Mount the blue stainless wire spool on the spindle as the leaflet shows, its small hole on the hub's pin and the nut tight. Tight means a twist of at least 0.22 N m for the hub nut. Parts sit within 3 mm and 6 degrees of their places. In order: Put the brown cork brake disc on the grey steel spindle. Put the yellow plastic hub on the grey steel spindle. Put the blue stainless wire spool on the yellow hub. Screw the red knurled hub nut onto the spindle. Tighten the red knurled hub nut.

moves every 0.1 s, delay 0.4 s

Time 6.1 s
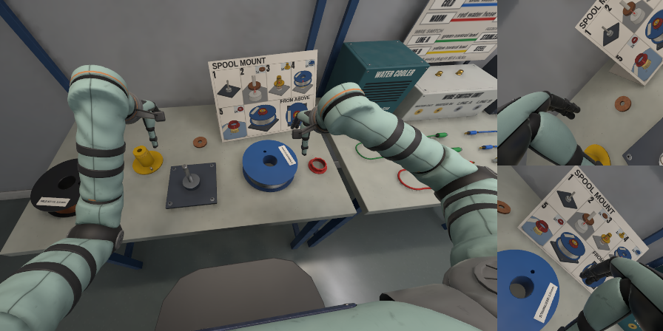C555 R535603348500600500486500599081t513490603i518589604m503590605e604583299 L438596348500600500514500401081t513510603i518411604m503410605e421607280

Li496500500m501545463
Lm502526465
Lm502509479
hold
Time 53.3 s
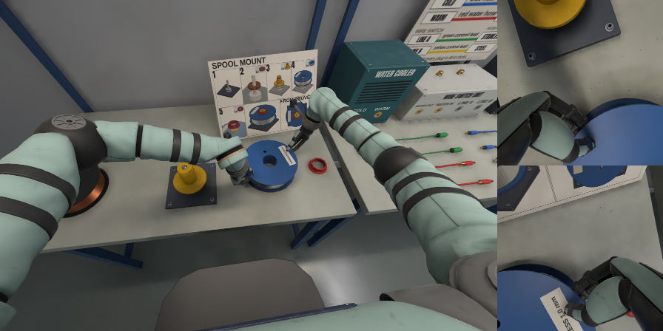C556 R538642370437562452549579537003t513531604i521547606m506547606e579586311 L501642342562563547550422538004t513468603i521452606m505452606e427563305

R499480497t501505498i497483495m498485494e496496503 L499481496t500496498i496518495
R499478496m498485493 L499478495t500496499i496520495m499514494
R499474496t500504499i496481495m498484493 L498474495t500497499i496520494
R495469496t500503499i496480494 L494469496t500497499i495521494m498515493
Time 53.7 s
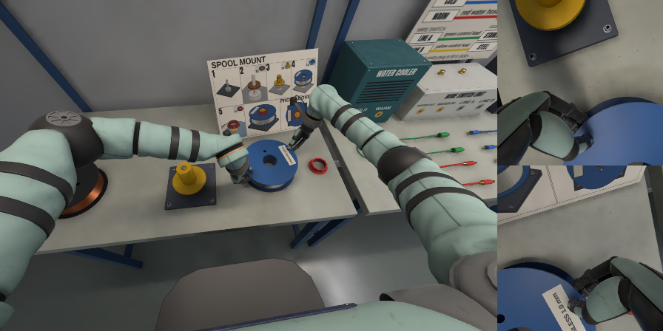C556 R537639368437561452549579536004t513537602i521555608m507553608e581585309 L501640341563563547550422538007t513464602i523444608m506446608e426561304

R490466495t500503499m497483492 L489466495t500497499i495522494m499516493
R482465492t500503498i495479493m497482492 L481465493501501500500t501496498i496522493
R477459491501501500500t500504498i495478493m498482491 L474465491m499516492
R472461490t501505497i495478493 L469467490501501500500t501497498
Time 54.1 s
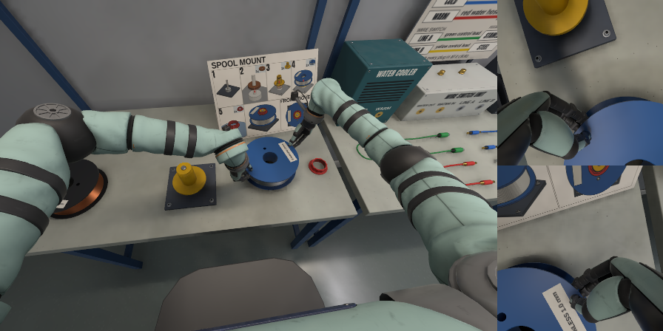C556 R537634368437561452549579536000t514542600i522556608m507553609e582584309 L501634341563562547549422538004t514460600i522442608m506446608e425557304

R470466489501501500500m499482491 L465461488t500497498i494522493m498516492
R469471488t500506497m496482491 L465464488500502500500t500495498
R470471488500501500500t500507496i493478492m496481490 L466470489i493521493m498516492
R470474488t501508496 L466474489t501494497i493521492m497517491
